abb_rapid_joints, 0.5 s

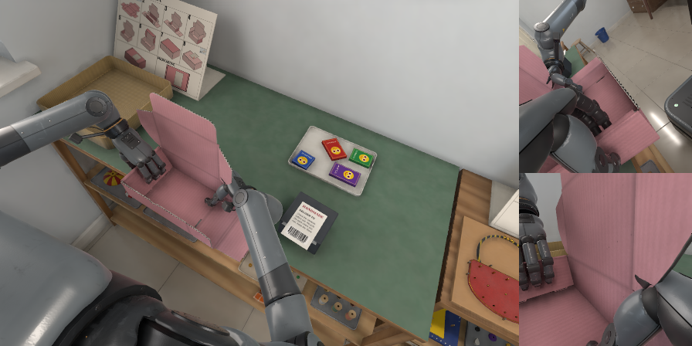R joints 12 31 -39 98 81 -31 -9, 494 11 26, -16 70 -70, 84 46 27, 62, tips 17 8 120, 27 86 125, 6 86 124, -16 86 121. L joints 10 46 -23 107 83 -80 -68, 443 193 45, -1 -4 -100, 14 99 -4, 30, tips 17 -26 123, 26 -72 125, 6 -73 124, -16 -83 121. Torso joints 738. Base. Camera 90 -268 773, 56 18 -81, 39 -92 7
T_ROB_R: MoveAbsJ [11.6,31.5,-38.8,97.5,80.8,-31.4,-9.0], vmax, fine, tool0;
T_ROB_R: g_MoveTo 62.0;
T_ROB_R: Set_thumb [17.1,7.5,120.1];
T_ROB_R: Set_index [27.1,85.8,125.2];
T_ROB_R: Set_middle [5.6,86.2,124.2];
T_ROB_R: Set_ring [-16.1,86.1,121.1];
T_ROB_L: MoveAbsJ [10.4,45.8,-23.0,107.2,82.7,-80.0,-68.5], vmax, fine, tool0;
T_ROB_L: g_MoveTo 30.1;
T_ROB_L: Set_thumb [17.2,-26.1,122.7];
T_ROB_L: Set_index [25.8,-72.4,124.7];
T_ROB_L: Set_middle [5.6,-72.9,124.5];
T_ROB_L: Set_ring [-15.8,-82.9,121.0];
Set_torso [738.1];
Set_base [0.0,0.0,0.0];

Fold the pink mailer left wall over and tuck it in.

T_ROB_R: MoveAbsJ [11.3,30.9,-38.9,96.0,82.0,-31.1,-11.9], vmax, fine, tool0;
T_ROB_R: g_MoveTo 72.1;
T_ROB_R: Set_thumb [4.2,-3.3,118.2];
T_ROB_R: Set_index [27.2,84.2,125.3];
T_ROB_R: Set_middle [5.6,86.4,124.3];
T_ROB_R: Set_ring [-15.9,86.3,121.1];
T_ROB_L: MoveAbsJ [10.9,45.5,-24.1,105.7,81.2,-79.4,-69.1], vmax, fine, tool0;
T_ROB_L: g_MoveTo 5.5;
T_ROB_L: Set_thumb [18.1,-41.2,118.9];
T_ROB_L: Set_index [25.4,-61.2,122.5];
T_ROB_L: Set_middle [5.6,-65.7,123.7];
T_ROB_L: Set_ring [-15.6,-78.5,121.0];
Set_torso [737.2];
